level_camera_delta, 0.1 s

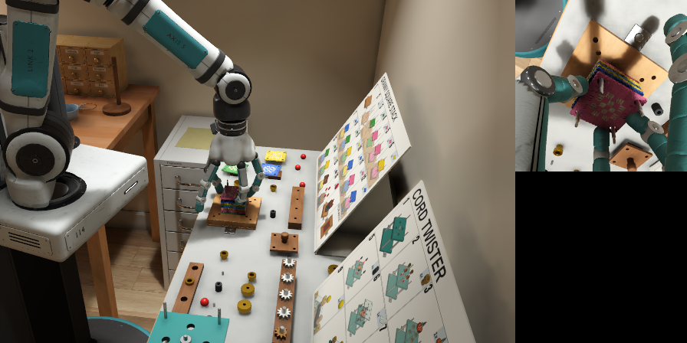R -39 595 954, 1 100 -3, 88 -3 -48, 50, tips 0 -33 146, 89 -29 145, 21 28 146, -18 26 146, -89 -29 145. Base. Camera 658, 1 49 87, 100 -3 0

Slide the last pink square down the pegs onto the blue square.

R500504500500500500485t500505498i500500500m495492497r501499500l500500500 B500500500
